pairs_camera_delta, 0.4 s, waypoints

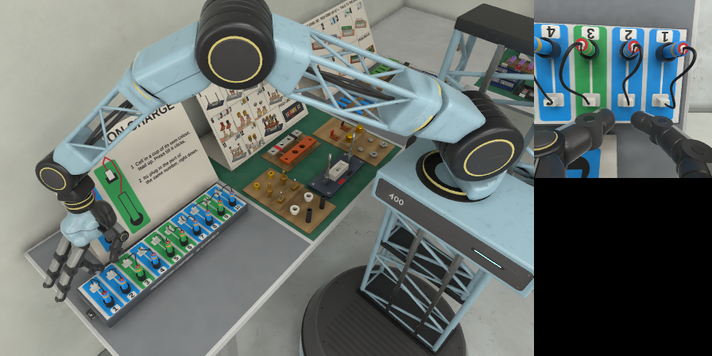R -394 202 987, 7 81 58, -67 47 -58, 16, tips 0 -21 176, 30 124 157, 0 19 178, -30 125 157. Base. Camera 915, 1 -71 -70

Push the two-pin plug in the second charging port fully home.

position x=+4 y=+13 z=-2 rotation rx=-0.1 ry=-0.1 rz=+0.1 grip=-1 thumb thumb_x=+0 thumb_y=+0 thumb_z=+0 index index_x=+0 index_y=+0 index_z=+0 middle middle_x=+0 middle_y=+0 middle_z=+0 ring ring_x=+0 ring_y=+0 ring_z=+0 | base forward=+0 left=+0 turn_left=+0.0
